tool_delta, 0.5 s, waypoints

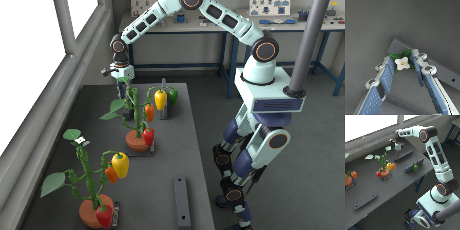R -223 718 1142, 0 100 0, -75 0 67, 35. Base. Camera 821, 0 58 82, 100 0 0

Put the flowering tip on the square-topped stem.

R494481405500500500490 B500500500
